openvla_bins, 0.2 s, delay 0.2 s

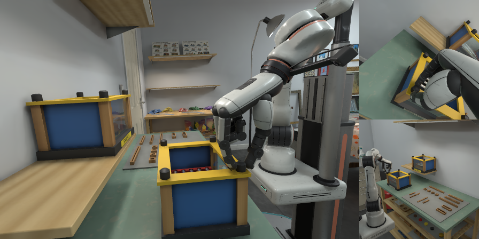R 132 91 391, 3 98 18, -100 4 -6, 6, tips 22 46 177, 22 83 178, 10 64 89, -14 61 79, -31 59 72. Base. Camera 342, -5 -98 -18

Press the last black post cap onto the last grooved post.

128 128 128 128 128 128 23 128 125 128 128 131 128 128 128 128 128 128 128 128 128 128 128 128 128
